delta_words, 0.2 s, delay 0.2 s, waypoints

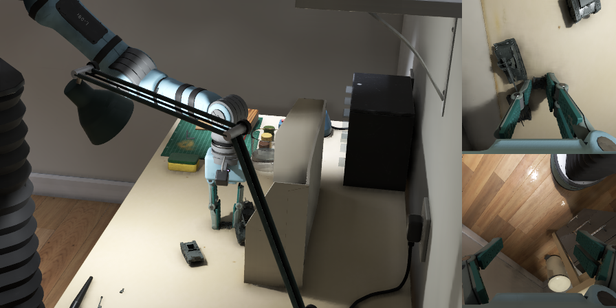R -653 693 916, 0 100 0, 82 0 57, 120. L 6 774 1386, 0 100 0, -99 0 13, 28. Camera 793, 1 41 91, 100 -2 0

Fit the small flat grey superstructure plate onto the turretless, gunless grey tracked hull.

R right 0 L near 2 close 13
